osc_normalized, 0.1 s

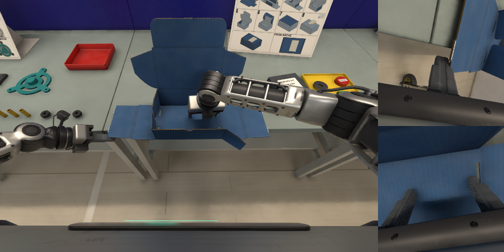R 475 -51 17, 31 3 -95, 10 -100 0, 85. L 384 281 -7, 35 -66 -67, 0 -71 70, 0. Base. Head 0 57. Camera 107 1 505, 54 0 -84, 0 -100 0

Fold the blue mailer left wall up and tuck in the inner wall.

[0.000, 0.000, 0.000, 0.000, 0.000, 0.000, -0.54, 0.005, -0.033, 0.092, 0.000, 0.000, 0.000, 0.99, 0.000, 0.000, 0.000, 0.000, 0.000]
